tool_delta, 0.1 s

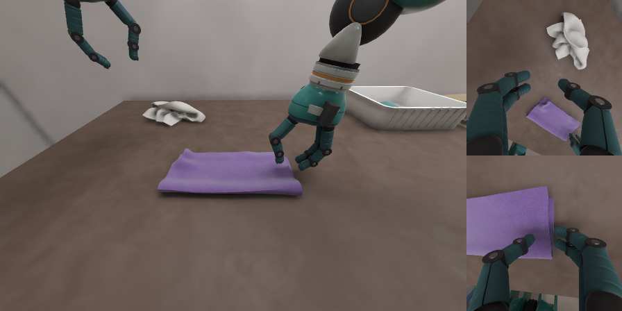R 124 209 257, -15 99 0, 99 15 -3, 30, tips 0 -24 145, 12 23 146, -12 23 147. L -257 37 410, -3 98 20, 76 -11 64, 44, tips 0 31 145, 12 -30 147, -12 -30 147. Base. Head 0 38. Camera 254, 0 61 79, 100 0 0

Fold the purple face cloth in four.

R500501504500500500501t500500500i500500499m500500500 L500500500500500500501t500500500i500501500m500500500 B500500500
